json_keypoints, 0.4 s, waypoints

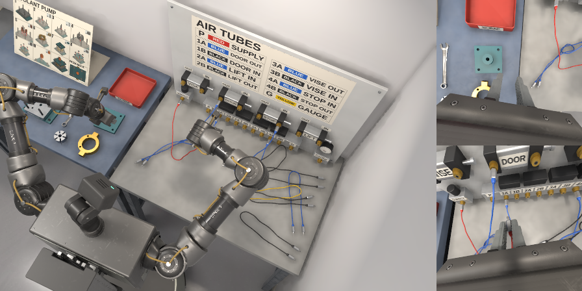R 637 -153 184, 63 5 -78, 8 -100 0, 12. L 495 239 201, 34 -7 -94, -20 -98 0, 28. Base. Camera -132 -440 1692, 42 14 -90, 39 -92 5
{"right": {"points": [561.9, -159.6, 277.4, 635.7, -137.1, 184.1, 638.3, -169.4, 184.0]}, "left": {"points": [454.6, 246.7, 313.7, 490.5, 215.3, 201.0, 500.2, 262.2, 201.2]}, "base": [0.0, 0.0, 0.000]}

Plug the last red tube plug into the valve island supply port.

{"right": {"points": [598.4, -85.9, 239.3, 673.6, -77.0, 145.7, 673.3, -97.4, 145.7]}, "left": {"points": [454.6, 247.1, 313.6, 490.5, 215.6, 201.0, 500.2, 262.5, 201.1]}, "base": [0.2, 0.0, 0.000]}
